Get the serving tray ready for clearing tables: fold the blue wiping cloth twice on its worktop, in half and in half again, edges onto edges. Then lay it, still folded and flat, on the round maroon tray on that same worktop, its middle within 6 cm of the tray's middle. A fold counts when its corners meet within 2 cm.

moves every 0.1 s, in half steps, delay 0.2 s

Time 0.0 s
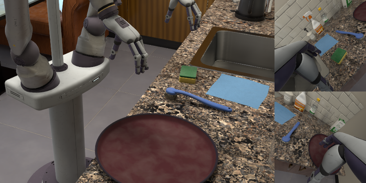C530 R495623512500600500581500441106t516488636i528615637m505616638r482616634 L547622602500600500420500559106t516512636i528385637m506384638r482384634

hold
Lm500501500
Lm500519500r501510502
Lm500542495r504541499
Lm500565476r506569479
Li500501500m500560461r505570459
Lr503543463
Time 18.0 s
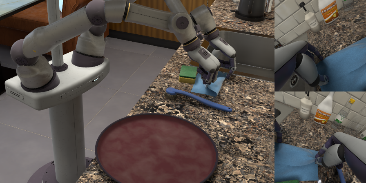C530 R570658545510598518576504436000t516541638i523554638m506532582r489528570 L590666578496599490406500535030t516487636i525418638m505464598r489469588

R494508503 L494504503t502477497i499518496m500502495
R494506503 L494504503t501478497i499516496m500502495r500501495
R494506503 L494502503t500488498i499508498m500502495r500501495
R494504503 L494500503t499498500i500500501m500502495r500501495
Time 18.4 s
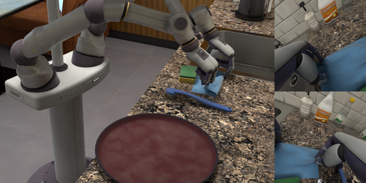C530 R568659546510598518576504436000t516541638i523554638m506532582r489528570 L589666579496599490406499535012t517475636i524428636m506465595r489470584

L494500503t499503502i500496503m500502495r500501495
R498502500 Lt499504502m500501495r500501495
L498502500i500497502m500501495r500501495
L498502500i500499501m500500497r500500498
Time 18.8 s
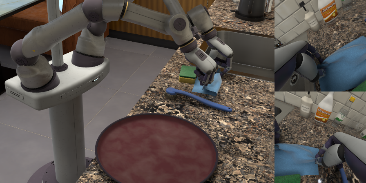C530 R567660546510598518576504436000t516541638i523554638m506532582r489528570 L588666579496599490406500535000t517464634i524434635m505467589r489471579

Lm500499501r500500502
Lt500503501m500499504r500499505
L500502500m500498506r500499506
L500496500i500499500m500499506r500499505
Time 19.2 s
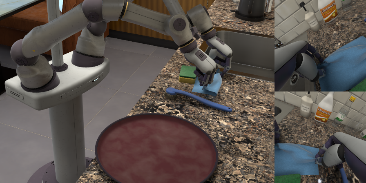C530 R567660546510598518576504436000t516541638i523554638m506532582r489528570 L588666580496599490406500535000t517465635i524432637m506468585r489472575

L500488502m500499505r500499504
L500476502t500502501m500499504r500500504
L503468504t500504501i501495501m500497506r500499506
L503472504t500509501i501490501
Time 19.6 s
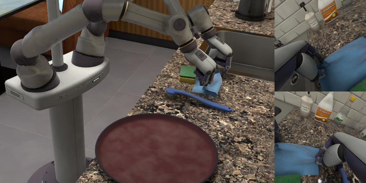C530 R567660546510598518576504436000t516541638i523554638m506532582r489528570 L588665580496599490406500535003t517468636i524431637m505466592r489470582

L502480502t500511500i501488500
L500490500
Lm500500501r500500501
Li500499500
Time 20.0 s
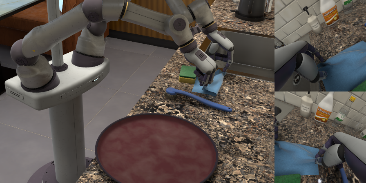C530 R567660546510598518576504436000t516541638i523554638m505532582r489528570 L588659580496599490406500535016t517475637i525422638m505463598r489470587

hold
L500500502t500496500i500501500
L497500507500494500500t500490500i499507500
L496500513500488498500t500488500i499511500
L497500509t500490500i499511500
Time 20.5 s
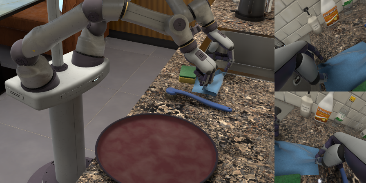C530 R567660546510598518576504436000t516541638i523554638m506532582r489528570 L588659580496599490406500535022t517479637i525418638m506463599r489470588

L499502504t500499500i500501500
L498504500t500493498i499506498m500501497r500500497
L500504500t500498500i500503500m500501500r500499500
L500508500t500496499i499506499m500501499r500500499
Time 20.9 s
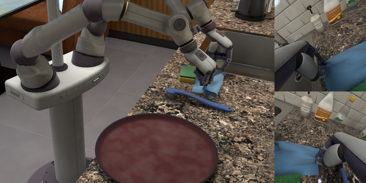C530 R567660546510598518576504436000t516541638i523554638m505532582r489528570 L587659582497599490405501530005t517468637i524429638m505463599r489470588

L500512500t501492498i499510497m500502496r500501496
L500516500t500501501i500499501m500499501r500500501
L500518500t500498500i500502500m500499500r500501500
L500518500t499504502i500494503m500499503r500499503
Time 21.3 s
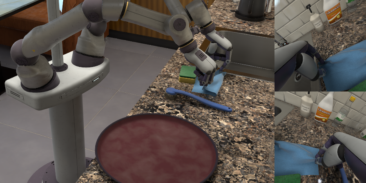C530 R567660546510598518576504436000t516541638i523554638m506532582r489528570 L587661582497599490405501530000t517463635i524435636m505465597r489470586

L500514500i500497501
L500508500
hold
hold
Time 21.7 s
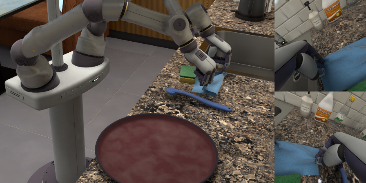C530 R567660546510598518576504436000t516541638i523554638m505532582r489528570 L587664582497599490405500530000t517465637i524433638m506464598r489469588

hold
L500502500t500493500i500505500
L500504500
L500504500i500505500
Lt499493499i499505500
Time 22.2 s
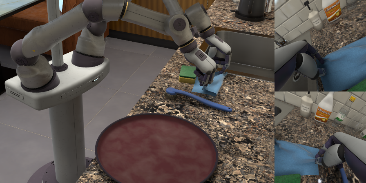C530 R567660546510598518576504436000t516541638i523554638m505532582r489528570 L587665582497599490405501530000t517463637i524434638m506464599r489469588

Lt499493499i499505500
Lt499493499i499505500
Lt499494499i500505500
Lt499493499i500505499
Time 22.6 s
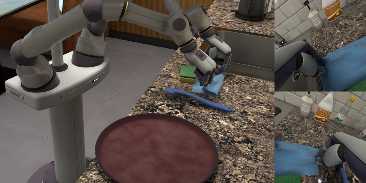C530 R567660546510598518576504436000t516541638i523554638m506532582r489528570 L587665582497599490405500530000t518459638i523440638m506463599r489469588

Li500506498
Lt499493499
L500496500i500502500
L500492500t499489496i499508497m500502497r500501498
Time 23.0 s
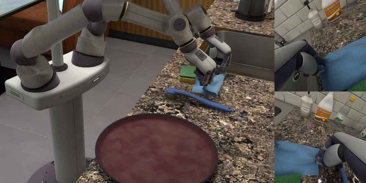C530 R567660546510598518576504436000t516541638i523554638m505532582r489528570 L587665582497599490405500530000t518457638i523444638m505463600r489469588

L500490500t500481493i499516494m500502495r500502495
L500490500t501476490i498521490
Lt501477491m500502495r500501495
Li498520490m500502495r500501495
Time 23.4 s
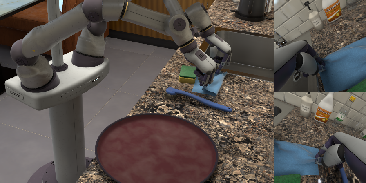C530 R567660546510598518576504436000t516541638i523554638m506532582r489528570 L587664582497599490405500530000t517455637i523445638m506463598r489470585

Lt502477491r500501495
Lm500502495r500501495
Lt501485494i499512495r500501495
Lt500491496i499506497r500501495
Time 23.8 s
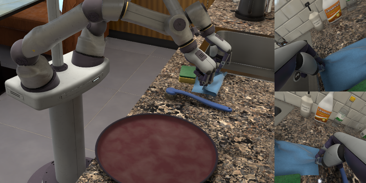C530 R567660546510598518576504436000t516541638i523554638m505532582r489528570 L587663582497599490405501530000t517455637i523446638m505463598r489472579

Lt500497498i500500499m500502495r500500495
Lt500496498i500502499r500499499
L500498500t499496498m500501496r500499502
R500502498 L498490500503504506500t499500499i500499500m500501497r500499505
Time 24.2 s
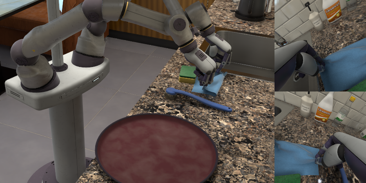C530 R567660546510598518576504436000t516541638i523554638m505532582r489528570 L587663582497599490405501530000t517455637i523444638m505463597r489472573

R500504498 L493482497506510513500t499509500i501491501m500501500r500499509
R501508496 L494478489508508515500t499515500i502482501m500500501r500498510
R501510496 L501478482508504513500t498515500i501486500m500500502r500498509
R501512496 L509484478508500511500r500499507
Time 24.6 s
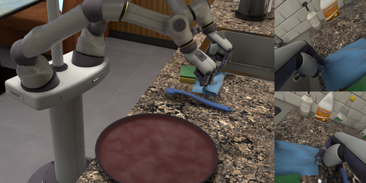C530 R567661546510598518576504436000t516541638i523554638m506532582r489528570 L586660582491599493406494534000t518458636i523439639m505464596r489471580

R502512498 L507494479508500511500i500499499
R501514496 L504504483t500500501r500500502
R499512496 L500510490i500501500
R499510496 L496516499500500502500
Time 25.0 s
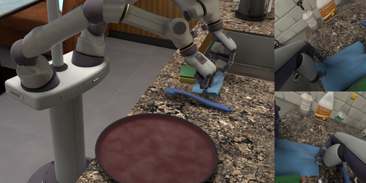C530 R567663545510598518576504436000t516541638i523554638m505532582r489528570 L587658577483598498407485534009t516471636i524428638m506464598r489470588

R500506498 L492520501
R498504500 L493520505500500500500
R496502501 L493516505t501499500i500501500
R494500501 L491514505
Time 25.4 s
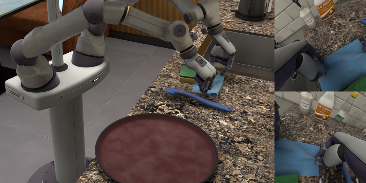C530 R567665545510598518576504436000t516541638i523554638m505532582r489528570 L586661577482598498407483534008t516470637i524428638m505464598r489470588

R492500501 L489510508t500499500
R492500503 L489504510
R492500503 L488502512
R492500503 L485502510
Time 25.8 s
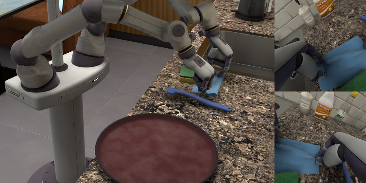C530 R566665545510598518576504436000t516541638i523554638m506532582r489528570 L584664579482598498407484534006t517469637i524429638m506464598r489470588

R490500503 L485500510
R490500503 L485500510
R490500501 L487500510
R492500501 L489500508
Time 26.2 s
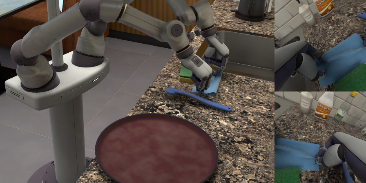C530 R564665546510598518576504436000t516541638i523554638m506532582r489528570 L581664581482598498407484534006t516469637i524429638m505464598r489470588

L491500505
R498500502
hold
L500500502
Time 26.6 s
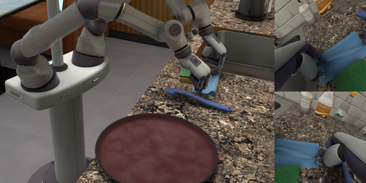C530 R563665546510598518576504436000t516541638i523554638m506532582r489528570 L579664582482598498407484534006t516469637i524429638m506464598r489470588

hold
hold
L498500500
Rt501509497i500495498m500500501r500500504 L496500501
Rt500497498i501508500m500500507r500501510 L496500503
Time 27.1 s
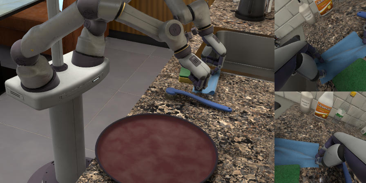C530 R562665546510598518576504436000t516541638i523554638m505532582r489528570 L579664583482598498407484534006t516469637i524429638m506464598r489470588

Rt500488499i502516501m500503514r500502515 L496500503
R500498500t500486499i502518499m500502509r500503514 L496500503
Ri501514500m500502506 L496500503
R500496500t500495500m500502506r500501504 L496496503
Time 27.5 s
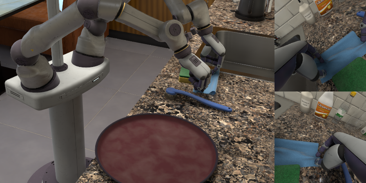C530 R562665546510598518576504436000t517536637i524565639m505533590r489529582 L578664583482598498407484534006t516469637i524429638m505464598r489470588

R500494500t500499500i500502500 L498492500
R500486500 L502484498
R500478500 L506476497
R500474500 L507472495
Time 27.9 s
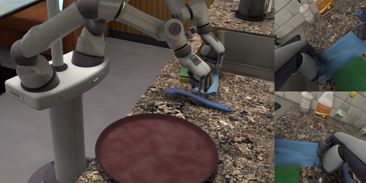C530 R562664546510598518576504436011t517528637i525574638m505536598r489531588 L577663583482598498407484534006t516469637i524429638m506464598r489470588

R500474500 L509474495
R498478500 L509482495
R500484500 L507488495
L505494495
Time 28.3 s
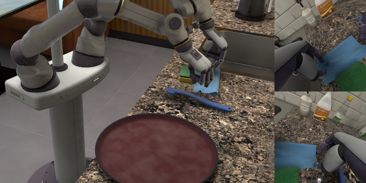C530 R562659546510598518576504436011t517528637i525574638m506536598r489531588 L579657582482598498407484534006t516469637i524429638m506464598r489470588

hold
hold
hold
R489496494 L500500498500504498500t500505500i500495500
R475492484500502500500 L497498496500508498500t500507500i501493500
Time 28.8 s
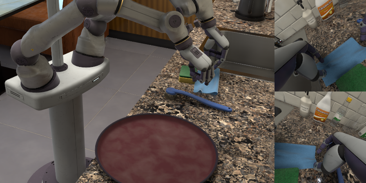C530 R563657546510598518576504436011t517528637i525574638m505536598r489531588 L580656582482598498407484534006t516469637i524429638m505464598r489470588

R454484466 L497498494500516498500
R436480453500504500500 L497498490497524496500
R423476443498506500500 L494498489497528494500
R418474442498506500500 L494498489499530494500
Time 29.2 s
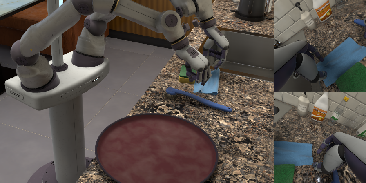C530 R557656542510598518576504435011t517528637i525574638m505536598r489531588 L580656581483599499410485540015t516474637i525423638m506464598r489470588

R416474440500504502500 L494498489499530494500
R414474440500504502500 L496498486497530496500
R414474440498506502500 L496498488497530496500
R416472440498506502500 L494498489497532494500
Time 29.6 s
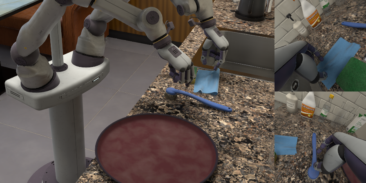C530 R540650529511598516573503432011t517528637i525574638m505536598r489531588 L579656579488599501420489560016t516475637i525422638m505464598r489470588

R416472440500504502500 L494496489497532494500
R416474440500504502500 L494498487499530496500
R416474442498506502500 L496498488499530496500
R416474442498506502500 L496498488497530494500
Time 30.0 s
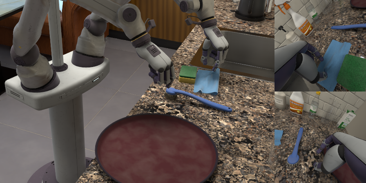C530 R521644516511598515570503429011t517528637i525574638m506536598r489531588 L578655576492600502436493577016t516475637i525422638m506464598r489470588

R414476438498506502500 L494500489497530494500
R414482440500506502500 L494502489499528496500
R414484440500506502500 L497502490499524496500
R414486438498506502500 L497504490497522496500
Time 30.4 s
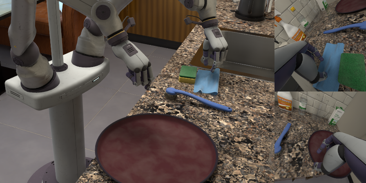C530 R503638503511598514567503426011t517528637i525574638m506536598r489531588 L577655573497600502455497589016t516475637i525422638m506464598r489470588

R412486438498506502500 L495506491498522498500
R412488438498506502500 L494506489500522498500
R414490438498508502500 L496506488499520496500
R414490438498508502500 L497506490497520496500
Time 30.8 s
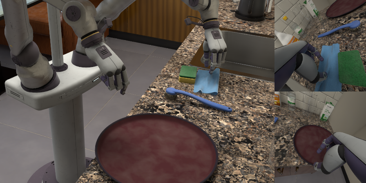C530 R484635489511599513564503423011t517528637i525574638m505536598r489531588 L576656571500600502472498596016t516475637i525422638m505464598r489470588

R414490440498506502500 L497506492497522496500
R412490438498506502500 L497506490500522498500
R414488438498506502500 L497506490500520498500
R414488438498508502500 L495506491499520496500
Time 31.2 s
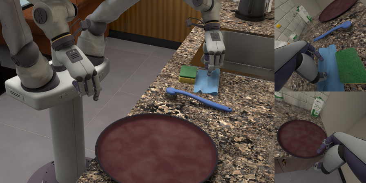C530 R465633476511599512560503420011t517528637i525574638m505536598r489531588 L575657569503600500488500599016t516475637i525422638m506464598r489470588

R418490442498508502500 L497504490497520496500
R427492448 L497506490498518498500
R448494463498504502500 L499504496500512498500
R466496477 L497502496500508498500
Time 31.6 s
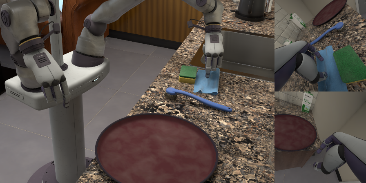C530 R446631462511599510555502417011t517528637i525574638m506536598r489531588 L574658566506600499503501600016t516475637i525422638m506464598r489470588

R484498488
hold
hold
hold
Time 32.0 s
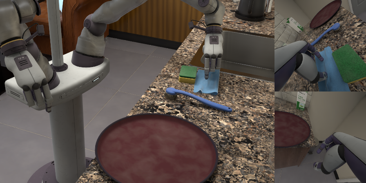C530 R438630456510599509554502416011t516528637i525574638m506536598r489531588 L574659566507600498510501599016t516475637i525422638m505464598r489470588

L502512502
L503522504
L503528504
L502526502
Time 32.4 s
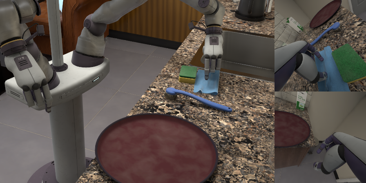C530 R438630456510599509554502416011t516528637i525574638m505536598r489531588 L574660566507600498510501600016t516475637i525422638m505464598r489470588

L500524502
L500518500
L500510500
hold
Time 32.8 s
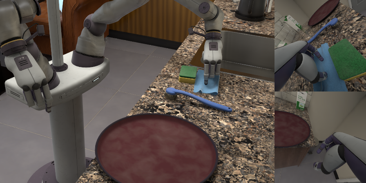C530 R438630456510599509554502416011t516528637i525574638m505536598r489531588 L575666566507600498510501600016t516476637i525422638m506464598r489470588

hold
L500508500t500494500i499505500
L500508500502500500500
Li499505500
Lt500494500i499506500
Lt500495500
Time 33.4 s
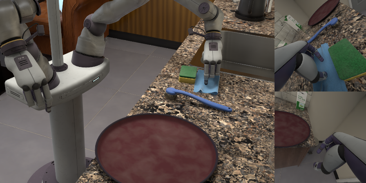C530 R438630456510599509554502416011t516528637i525574638m506536598r489531588 L575666566507600498510501600013t516473637i525425638m506464598r489470588

Lt500495500i499506500
Lt500495500i499507500
L500510502504502499500t500495500i499507500
Lt500495500i499507500
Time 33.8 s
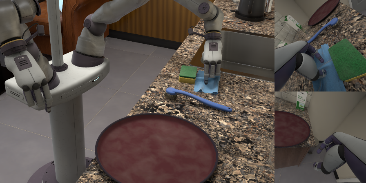C530 R438630456510599509554502416011t516528637i525574638m505536598r489531588 L575665566507600498510501600004t516467637i524430639m506464598r489470588

L500510502t500494499i499506499
Li499507498
Lt501485495i499515494m500502496r500501496
Lt502478492i498521490m500502495r500502495
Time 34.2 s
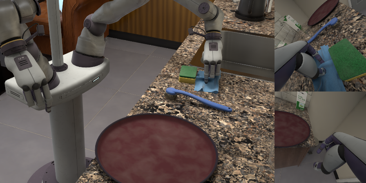C530 R438630456510599509554502416011t516528637i525574638m505536598r489531588 L575665566507600499510501599000t517463637i523437639m505463599r489470588

Lt502478492i499518491m500502495r500502495
Lt502480492i499516492m500502495r500501495
L500504498t502481493i499515493m500502495r500501495
L500494498t502482493i499514493m500502495r500501495
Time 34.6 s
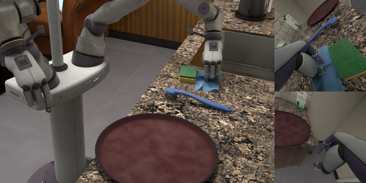C530 R438630456510599509554502416011t516528637i525574638m506536598r489531588 L575666567508600499510500599000t517459636i523444636m506463597r489471584

L502480498498500502500t502483494i499513494m500502495r500501495
L508462499t501484494m500502495r500501495
L514452498498500500500t501485495i499512495m500502495r500501495
L514456496i499511495m500502495r500500496
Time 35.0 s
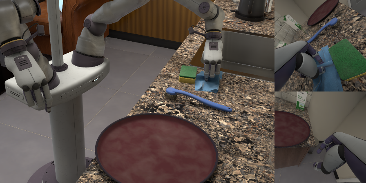C530 R438630456510599509554502416011t516528637i525574638m505536598r489531588 L575664566507600499510500599000t517459636i523444636m505464594r489473578

L512470496t501486495m500502495r500500497
L508486497t501487496i499510496m500502495r500499497
Li499509496m500502495
L500500500t501488496m500501495
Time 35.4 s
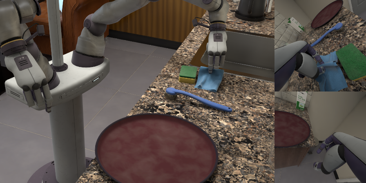C530 R438630456510599509554502416011t516528637i525574638m505536598r489531588 L578655566507600498510501599000t517459636i523444636m506465591r489473573

Li499508497m500501495
Lt501490497i499507497m500501495
Lm500501495
Lt501491498i499506498m500501495
Lt501492498i500505498m500501495
Lm500501495
Lt501494498i500504498
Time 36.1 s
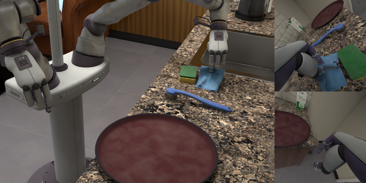C530 R438630456510599509554502416011t516528637i525574638m506536598r489531588 L578655565507600498510501599000t516459636i523444637m506467584r489472571

Lt501495499i500503499m500501498
Lt501496499i500502500m500501501r500499502
Lm500500503r500499504
Lt501497499i500501499m500500505r500499505
Li500501500m500499506r500500506
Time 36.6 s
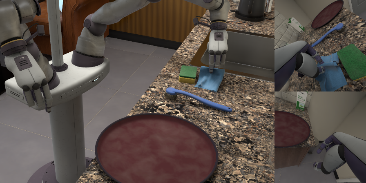C530 R438630456510599509554502416011t516528637i525574638m506536598r489531588 L578655565507600498510501599000t516458637i523443638m506467582r489472572

Lt500498500m500499507r500500505
Li500501500m500499507r500500505
Lt500499500m500499507r500499504
Lm500499506r500499504
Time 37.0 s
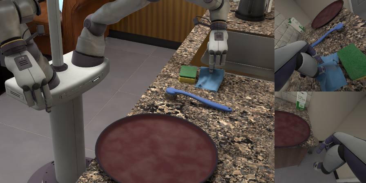C530 R438630456510599509554502416011t516528637i525574638m505536598r489531588 L578655565507600498510501599000t517458637i523442638m506467586r489471578

L500494498m500499506r500499504
L501482494497500496500m500498505
L500466488493500495500t499499500m500498505r500500502
L502448484491500491500r500500502
